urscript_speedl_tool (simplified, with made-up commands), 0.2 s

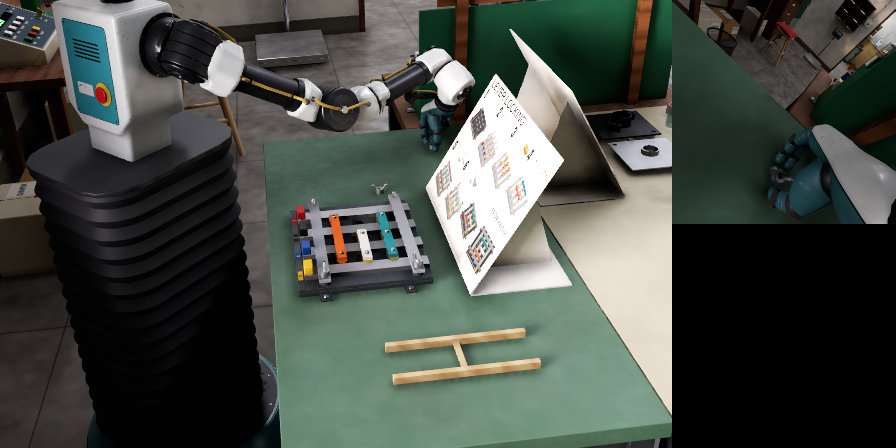R 197 862 1833, 0 100 0, -25 0 97, 30, tips 15 25 124, 24 69 125, 6 69 125, -10 40 66, -21 39 60. Base. Camera 877, -3 51 86, 100 5 0

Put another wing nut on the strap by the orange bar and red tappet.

speedl(in_tool([0.000, 0.000, 0.000, 0.00, 0.00, 0.00]), a=5)
rq_move(190)
set_thumb([0.000, 0.028, 0.001])
set_index([-0.001, -0.023, 0.000])
set_middle([0.002, -0.025, 0.000])
set_ring([0.000, 0.000, 0.000])
set_little([0.000, 0.000, 0.000])
set_base([0.000, 0.000, 0.00])
